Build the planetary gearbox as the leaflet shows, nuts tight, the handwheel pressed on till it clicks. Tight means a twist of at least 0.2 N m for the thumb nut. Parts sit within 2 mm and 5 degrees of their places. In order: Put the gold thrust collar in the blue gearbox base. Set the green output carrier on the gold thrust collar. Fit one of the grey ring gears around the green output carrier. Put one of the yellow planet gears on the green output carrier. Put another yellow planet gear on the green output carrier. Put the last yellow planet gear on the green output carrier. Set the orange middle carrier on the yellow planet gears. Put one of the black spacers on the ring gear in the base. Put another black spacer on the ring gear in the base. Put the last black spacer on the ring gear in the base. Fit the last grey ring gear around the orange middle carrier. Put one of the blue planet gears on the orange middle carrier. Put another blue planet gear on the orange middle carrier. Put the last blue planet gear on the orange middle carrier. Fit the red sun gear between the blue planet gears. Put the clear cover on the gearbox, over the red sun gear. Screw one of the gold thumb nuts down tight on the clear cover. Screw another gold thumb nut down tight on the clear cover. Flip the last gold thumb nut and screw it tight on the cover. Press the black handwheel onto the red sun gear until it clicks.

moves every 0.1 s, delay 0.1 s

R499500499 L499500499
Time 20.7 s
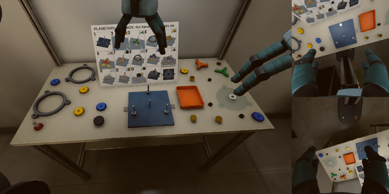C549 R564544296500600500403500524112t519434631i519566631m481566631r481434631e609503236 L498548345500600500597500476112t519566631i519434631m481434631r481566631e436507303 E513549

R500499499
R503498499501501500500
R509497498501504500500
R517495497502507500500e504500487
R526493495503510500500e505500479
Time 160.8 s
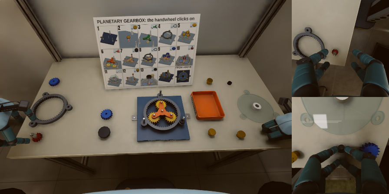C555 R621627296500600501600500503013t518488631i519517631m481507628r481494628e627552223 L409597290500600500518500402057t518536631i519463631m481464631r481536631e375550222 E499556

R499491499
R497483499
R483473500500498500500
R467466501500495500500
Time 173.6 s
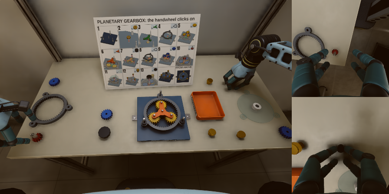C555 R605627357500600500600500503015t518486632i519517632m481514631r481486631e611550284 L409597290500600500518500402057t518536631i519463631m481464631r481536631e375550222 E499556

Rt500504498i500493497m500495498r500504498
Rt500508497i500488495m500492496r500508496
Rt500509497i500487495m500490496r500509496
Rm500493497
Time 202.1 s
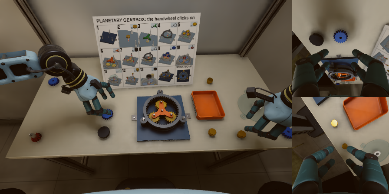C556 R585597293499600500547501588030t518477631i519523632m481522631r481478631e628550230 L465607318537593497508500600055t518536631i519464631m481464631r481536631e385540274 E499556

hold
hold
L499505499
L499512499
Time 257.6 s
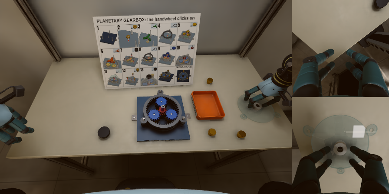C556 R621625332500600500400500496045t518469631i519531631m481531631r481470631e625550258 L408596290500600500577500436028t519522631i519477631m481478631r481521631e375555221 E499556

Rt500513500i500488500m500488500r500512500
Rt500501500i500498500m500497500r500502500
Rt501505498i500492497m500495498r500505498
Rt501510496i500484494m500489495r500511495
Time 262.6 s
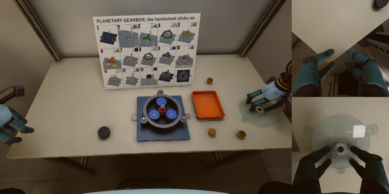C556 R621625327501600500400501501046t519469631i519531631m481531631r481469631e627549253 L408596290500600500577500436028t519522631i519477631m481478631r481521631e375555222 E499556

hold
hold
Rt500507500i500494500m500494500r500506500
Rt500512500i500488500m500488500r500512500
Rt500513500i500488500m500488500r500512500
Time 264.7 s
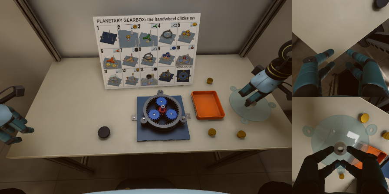C556 R596606324500600501413500451026t519479631i519521631m481506626r481494626e627547254 L408596290500600500577500436028t519522631i519477631m481478631r481521631e375555222 E499556

R418481487499448500500
R417483487499448500500
R416485487499447501500
R416486487500447501500
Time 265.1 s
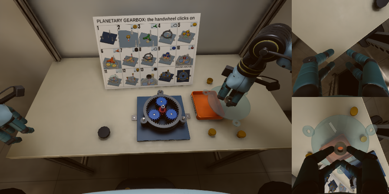C556 R569600321501600500454501411026t519479631i519522631m481506626r481494626e623544266 L408596290500600500577500436028t519522631i519477631m481478631r481521631e375555222 E499556

R416487487500447501500
R416489486500448501500e452491555
R417491487500449501500
R419494487500453501500
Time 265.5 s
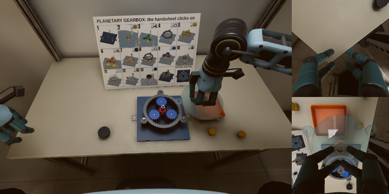C556 R543596317501600500511500401026t519479631i519522631m481506626r481494626e611543283 L408596290500600500577500436028t519522631i519477631m481478631r481521631e375555221 E499556

R429498488500467501500
R441502490500481501500
R461507493
R480510495
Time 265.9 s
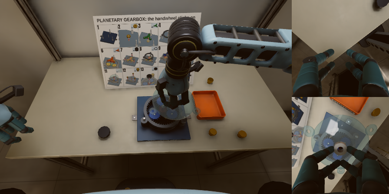C556 R519594314501600500550499414026t519479631i519522631m481506626r481494626e594540297 L408596289500600500577500436028t519522631i519477631m481478631r481521631e376555221 E499556

R493510497
R499507498
hold
hold
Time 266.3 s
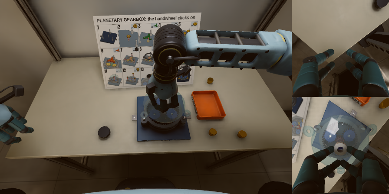C556 R514597313500600500552500415026t519479631i519522631m481506626r481494626e589542300 L408596289500600500577500436028t519522631i519477631m481478631r481521631e376555221 E499556

R500500500
hold
R501500499
hold
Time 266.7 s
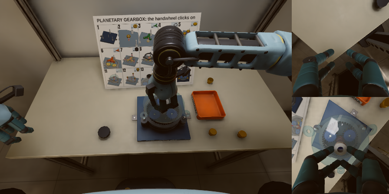C556 R514598313500600500552500415026t519479631i519522631m481506626r481494626e589542300 L408596289500600500577500436028t519522631i519477631m481478631r481521631e376555221 E499556

hold
hold
hold
hold
R502499499
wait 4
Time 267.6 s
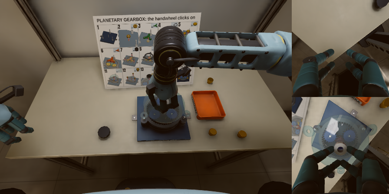C556 R514598313500600500552500415026t519479631i519522631m481506626r481494626e589542300 L408596289500600500577500436028t519522631i519477631m481478631r481521631e376555221 E499556

R502500500
R502500501499501500500
R502501502
R502503501
R501505500
R501506499500501500500
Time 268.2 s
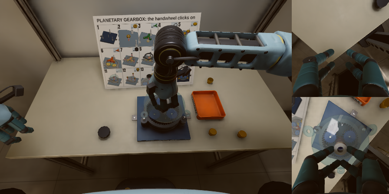C556 R514599314500600499552499414026t519479631i519522631m481506626r481494626e589543300 L408596289500600500577500436028t519522631i519477631m481478631r481521631e376555221 E499556

R501506499
R501507499
R501507499500500500500
R501507499
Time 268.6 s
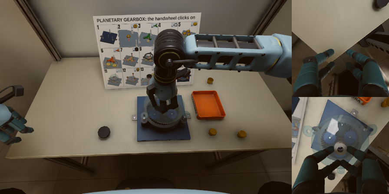C556 R514600314500600499551499414026t519479631i519522631m481506626r481494626e589544300 L408596289500600500577500436028t519522631i519477631m481478631r481521631e376555221 E499556

R501507499t500514496i500477491
R501507499
R501507499
R501508499
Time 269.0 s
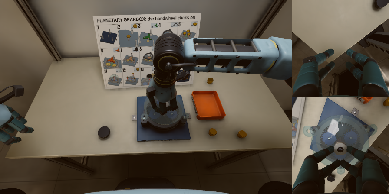C556 R514603314500600499551499414026t519479631i519522631m481506626r481494626e589545300 L408596289500600500577500436028t519522631i519477631m481478631r481521631e376555221 E499556

R501511499
R501500500500500500500
Rt500514495i500478492
hold
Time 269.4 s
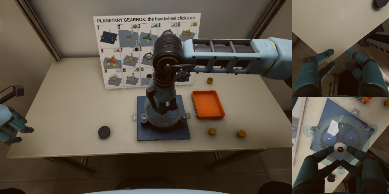C555 R514603314501600500551500414026t519479631i519522631m481506626r481494626e589545301 L408596290500600500577500436028t519522631i519477631m481478631r481521631e376555222 E499556

hold
hold
hold
hold
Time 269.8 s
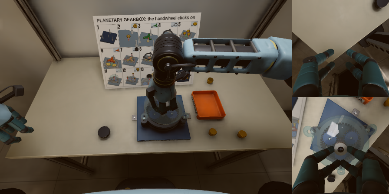C556 R514603314500600499551499414026t519480631i519522631m481506626r481494626e589545300 L408596290500600500577500436028t519522631i519477631m481478631r481521631e376555222 E499556

R501501498499500500500
hold
R501502498
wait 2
R501501499
R501500499
hold
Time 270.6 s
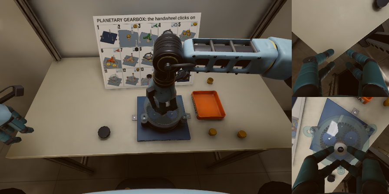C556 R514603314501600499551499414026t519480631i519522631m481506626r481494626e589545300 L408596290500600500577500436028t519522631i519477631m481478631r481521631e376555221 E499556

R501499499
R502499499
R502500499
R502501499
hold
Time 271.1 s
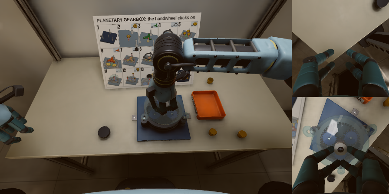C556 R514603314501600498551498414026t519480631i519522631m481506626r481494626e589545300 L408596289500600500577500436028t519522631i519477631m481478631r481521631e376555221 E499556

R502502499
R501502499
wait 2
R502501498
R501501498
R501500498
R499499498
hold
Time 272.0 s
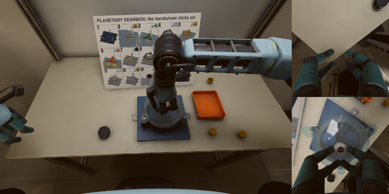C556 R514603314501600499551499414026t519480630i519522631m481506626r481494626e589545300 L408596290500600500577500436028t519522631i519477631m481478631r481521631e376555222 E499556

hold
R500498500
R500499500
R500501500
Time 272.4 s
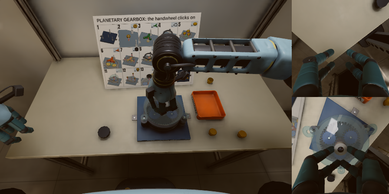C556 R514603313501600498551498414026t519480630i519522631m481506626r481494626e589545300 L408596289500600500577500436028t519522631i519477631m481478631r481521631e376555221 E499556

hold
R501503499
R501504499
R501503500
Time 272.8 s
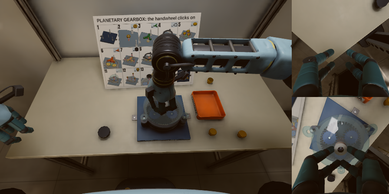C556 R514603314501600499551498414026t519480630i519522631m481506626r481494626e588545300 L408596290500600500577500436028t519522631i519477631m481478631r481521631e376555222 E499556

R502502500
R502501501
R502501501500500501500
R502500501
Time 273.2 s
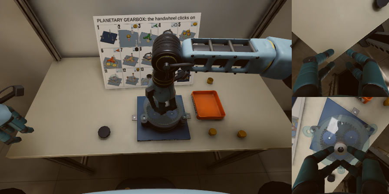C556 R514603314501600499551498414026t519480630i519522631m481506626r481494626e588545300 L408596290500600500577500436028t519522631i519477631m481478631r481521631e376555222 E499556

R503499501
hold
R503499500
R503498499
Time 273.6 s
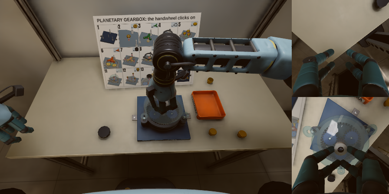C556 R514603314500600499551499414026t519480630i519522631m481506626r481494626e589545300 L408596290500600500577500436028t519522631i519477631m481478631r481521631e376555222 E499556

R503499498
R502500498
R501502498
R501503499
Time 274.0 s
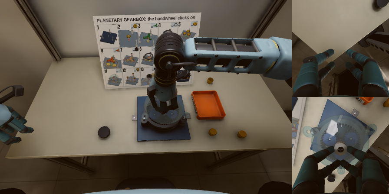C556 R515603314500600499551499414026t519480630i519522631m481506626r481494626e590545300 L408596289500600500577500436028t519522631i519477631m481478631r481521631e376555221 E499556

R501504499
R501503499
R501503499
R501503499
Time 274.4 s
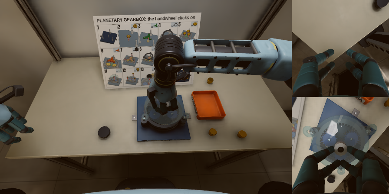C556 R515604314500600499551499414026t519480630i519522631m481506626r481494626e590545300 L408596289500600500577500436028t519522631i519477631m481478631r481521631e376555221 E499556

R501503499
R501503499
R501503499500500501500
R501504499
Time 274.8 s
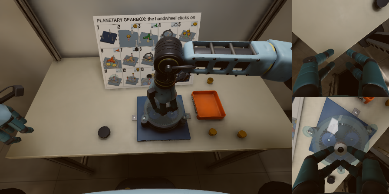C556 R515605314500600498551499414026t519480630i519522631m481506626r481494626e590546300 L408596289500600500577500436028t519522631i519477631m481478631r481521631e376555221 E499556

R501505499500500500500
R501505499499499499500
R501504499499499498500
R501503499499499496500
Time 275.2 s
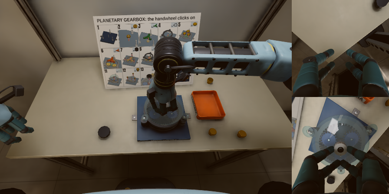C555 R515605314501600499551498414026t519480630i519522631m481506626r481494626e589546300 L408596290500600500577500436028t519522631i519477631m481478631r481521631e376555222 E499556

R501502499500500495500
R501502499501500495500
R501499499500500501500
Rt500513497i500477491
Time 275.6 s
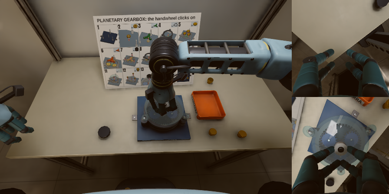C556 R515605314506600499552496414026t519480630i519522631m481506626r481494626e587545301 L408596290500600500577500436028t519522631i519477631m481478631r481521631e376555222 E499556

hold
hold
R501500499
hold
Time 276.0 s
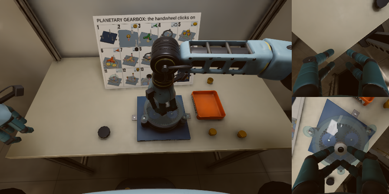C556 R514605314503600499552497415026t518480631i519522631m481506626r481494626e588545300 L408596290500600500577500436028t519522631i519477631m481478631r481521631e376555222 E499556

R501498499
R501497499
R501496499
hold
R501498499
